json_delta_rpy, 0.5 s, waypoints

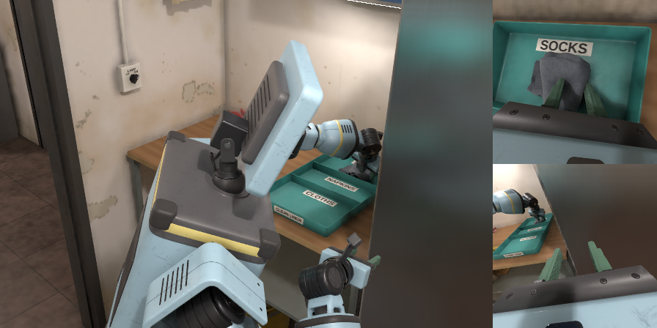R 405 31 185, 64 72 -27, 74 -67 0, 50. L 598 702 34, 19 51 -84, 65 -70 -28, 39. Base. Camera 77 -955 969, 4 88 -47, 100 -5 0

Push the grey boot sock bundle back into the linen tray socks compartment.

{"right": {"position": {"x": 0.5, "y": 0.6, "z": -0.1}, "rotation": {"roll": -0.2, "pitch": -0.1, "yaw": -0.1}}, "left": {"position": {"x": -2.1, "y": 2.7, "z": -0.9}, "rotation": {"roll": 0.1, "pitch": -0.1, "yaw": 0.0}, "grip": 0.26}}
